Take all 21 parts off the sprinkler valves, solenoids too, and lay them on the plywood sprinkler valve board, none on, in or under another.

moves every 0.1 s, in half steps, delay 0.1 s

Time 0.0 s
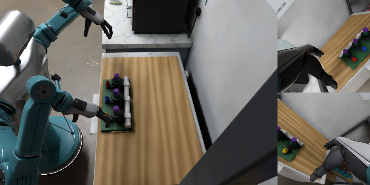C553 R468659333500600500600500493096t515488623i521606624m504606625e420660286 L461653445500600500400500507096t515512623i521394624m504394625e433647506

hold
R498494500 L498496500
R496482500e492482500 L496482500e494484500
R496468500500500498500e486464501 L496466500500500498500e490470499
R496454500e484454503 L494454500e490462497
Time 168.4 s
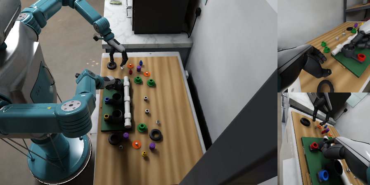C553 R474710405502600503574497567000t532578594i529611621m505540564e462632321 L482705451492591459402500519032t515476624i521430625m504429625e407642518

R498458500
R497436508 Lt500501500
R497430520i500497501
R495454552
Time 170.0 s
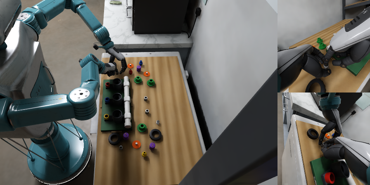C553 R471715432500600500574500567000t532578594i529610621m505540564e461650344 L481716446492591459402500519031t515476624i521430625m504430625e412645516

R500504498
hold
hold
Lt500497500i500502500m500503500
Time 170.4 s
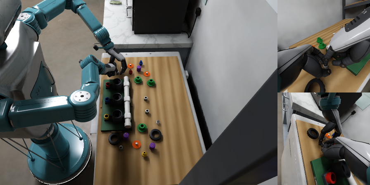C553 R471716432501600501574499567000t532578594i529611621m505540564e461651344 L481716446492591459402500519031t515476624i521430625m504430625e412646516

Ri499498500 Lt500495500i500504500m500505500
Lt500495500i500504500m500505500
Lt500495500i500505500m500505500
Lt500496500i500505500m500505500
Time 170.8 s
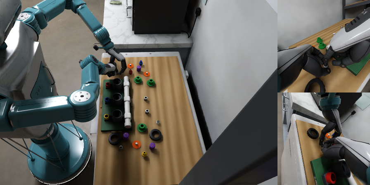C553 R471716432501600501574499567000t532578594i529611621m505540564e461651344 L481716446492591459402500519023t515472624i521433625m504435625e412646516

Ri499497501 Lt500496500i500505500m500505500
Lt500496500i500505500m500505500
Lt500500499i500505500m500505500
Li501500500m500506500
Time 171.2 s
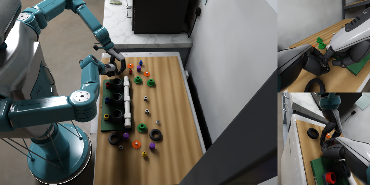C553 R471716432501600501574499567000t532578594i528610620m505540564e461651344 L481716446492591459402500519014t515468625i521439626m504441626e412646516

Ri500498502 Lt500494499i500503499m500501499
R500502500i500498502 Lt501484496i499508497m500502498
R500500500i500497502e498508500 Lt502482495i499510496m501503497
R500498500i500498501e498512498 Lm501505498
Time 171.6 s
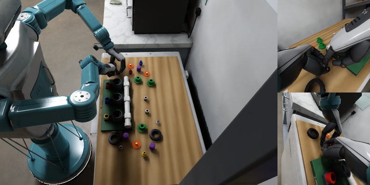C553 R471716432501600501574499567000t532578594i529610622m505540564e461651344 L481716446492591459402500519011t515467624i521440625m504442625e412646516

R500494500i500498501e498512498 Lt502484495i500511497
R500490500e500510498 Lt501483495m500506498
R498484500i500497500e500508498 Lt501483494i499511496
R498480500i500497500e500506496 Lt502480493i499512495m500506497
